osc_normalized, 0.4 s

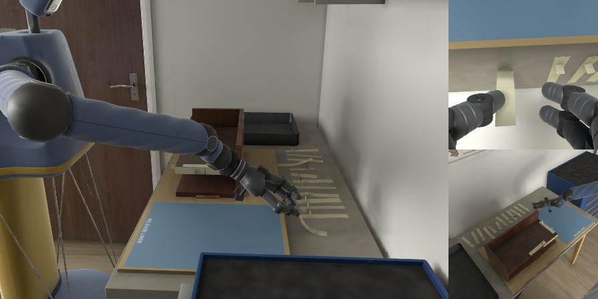R 940 -352 76, 83 3 -56, 4 99 10, 41, tips 0 -33 177, 15 31 178, -15 31 178. Base. Camera 815 -1462 649, -6 94 -34, 100 7 0

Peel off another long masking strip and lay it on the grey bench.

[0.052, -0.003, 0.076, -0.011, 0.008, -0.001, 0.60, 0.000, 0.032, 0.001, 0.000, -0.033, -0.001, 0.000, -0.041, 0.002, 0.000, 0.000, 0.000]
